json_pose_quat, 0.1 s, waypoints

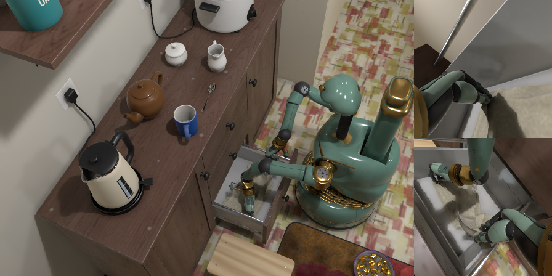R 304 70 259, -36 2 -93, 91 24 -35, 0, tips 12 34 106, 17 41 105, 2 39 106. L 338 327 122, -11 25 -96, 56 -78 -27, 0, tips 12 -36 105, 19 -39 104, 3 -42 107. Camera 16 1059 2068, 30 -46 -84, -90 -42 -10
{"right": {"position": [0.304, 0.070, 0.259], "rotation": [0.153, -0.606, -0.774, 0.105], "gripper": 0.000, "thumb": [0.012, 0.034, 0.106], "index": [0.017, 0.041, 0.105], "middle": [0.002, 0.039, 0.106]}, "left": {"position": [0.338, 0.327, 0.122], "rotation": [0.136, -0.944, -0.300, 0.017], "gripper": 0.000, "thumb": [0.012, -0.036, 0.105], "index": [0.019, -0.039, 0.104], "middle": [0.003, -0.042, 0.107]}}

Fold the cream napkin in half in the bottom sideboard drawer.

{"right": {"position": [0.295, 0.054, 0.269], "rotation": [0.172, -0.606, -0.768, 0.118], "thumb": [0.014, 0.049, 0.101], "index": [0.016, 0.032, 0.101], "middle": [0.004, 0.034, 0.104]}, "left": {"position": [0.339, 0.328, 0.122], "rotation": [0.138, -0.985, -0.098, -0.019], "thumb": [0.014, -0.050, 0.101], "index": [0.017, -0.031, 0.102], "middle": [0.004, -0.035, 0.104]}}
